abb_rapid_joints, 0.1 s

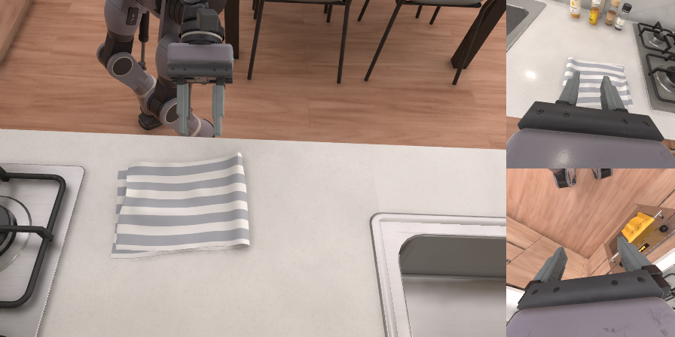R joints 113 7 -79 91 -66 103 -90, 340 12 605, 0 0 -100, 0 100 0, 94. L joints 31 125 -65 113 20 -31 -69, 330 701 495, 59 64 -49, 73 -68 0, 40. Torso joints 374. Camera 533 1007 972, -38 -36 -85, -73 69 3
T_ROB_R: MoveAbsJ [113.5,6.8,-78.6,91.5,-65.7,102.6,-90.3], vmax, fine, tool0;
T_ROB_R: g_MoveTo 94.0;
T_ROB_L: MoveAbsJ [30.7,125.2,-65.0,113.5,19.5,-30.9,-69.1], vmax, fine, tool0;
T_ROB_L: g_MoveTo 39.8;
Set_torso [374.2];

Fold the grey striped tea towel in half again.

T_ROB_L: MoveAbsJ [27.2,120.4,-59.9,112.9,21.7,-36.0,-70.3], vmax, fine, tool0;
